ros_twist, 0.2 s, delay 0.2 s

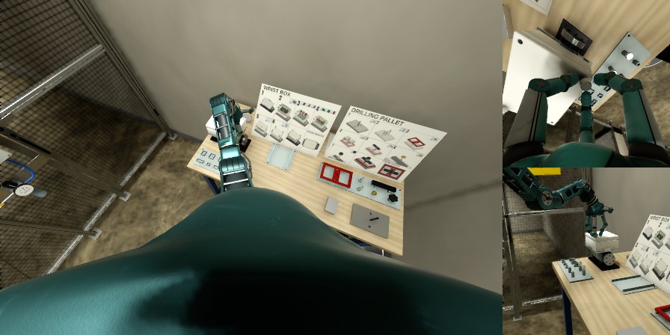R 639 95 180, -1 -1 -100, -95 32 1, 29, tips 0 -23 153, 20 11 152, -20 11 153. Base. Camera 93 1 853, 45 1 -89, 1 -100 0

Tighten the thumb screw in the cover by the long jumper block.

twist: {linear: {x: 0.000, y: 0.000, z: 0.000}, angular: {x: 0.00, y: 0.00, z: 0.00}}
gripper: {position: 0.029}
thumb: {thumb_x: 0.000, thumb_y: 0.000, thumb_z: 0.000}
index: {index_x: 0.000, index_y: 0.000, index_z: 0.000}
middle: {middle_x: 0.000, middle_y: 0.000, middle_z: 0.000}
cmd_vel: {linear: {x: 0.000, y: 0.000}, angular: {z: 0.00}}
